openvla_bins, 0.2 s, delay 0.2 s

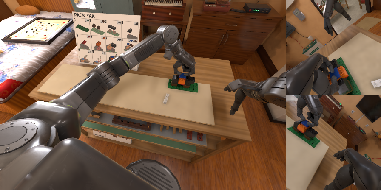R 357 20 493, 4 59 81, 24 -79 56, 96, tips 15 -12 123, 21 106 124, 4 106 125, -13 107 122, -28 104 102. L 202 -100 616, 4 59 80, -97 -16 16, 4, tips 18 -32 106, 18 -59 108, 6 -43 74, -10 -40 66, -21 -39 59. Base. Head 28 50. Camera 533, -4 -59 -81

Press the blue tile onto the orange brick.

128 128 128 128 128 128 255 128 128 128 128 128 128 128 128 128 128 128 128 128 128 128 128 130 130 129 128 128 6 128 128 128 128 128 128 128 128 128 128 128 129 128 128 128 128 128 128 128 128
